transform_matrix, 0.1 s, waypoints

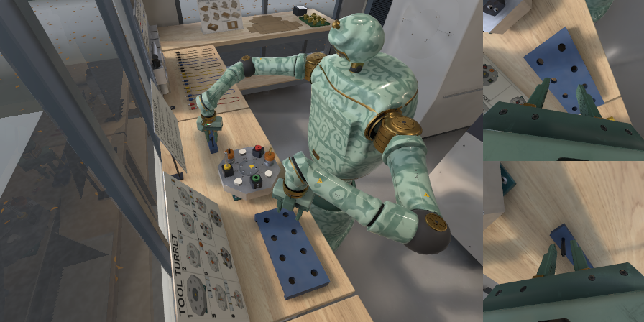R 583 -240 871, 1 0 -100, 94 -35 1, 27. L 431 286 959, 1 0 -100, -71 70 -1, 52. Base. Camera 674 628 1621, -18 -66 -73, -96 29 -3
right matrix: 0.349 0.937 0.009 0.583 0.937 -0.349 -0.002 -0.240 0.001 0.009 -1.000 0.871; gripper: 0.027
left matrix: -0.703 -0.711 0.006 0.431 -0.711 0.703 -0.002 0.286 -0.003 -0.005 -1.000 0.959; gripper: 0.052
base: 0.000 0.000 0.000

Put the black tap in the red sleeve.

right matrix: 0.349 0.937 0.004 0.583 0.937 -0.349 0.001 -0.240 0.002 0.004 -1.000 0.865
left matrix: -0.703 -0.711 0.006 0.432 -0.711 0.703 -0.002 0.286 -0.003 -0.006 -1.000 0.959
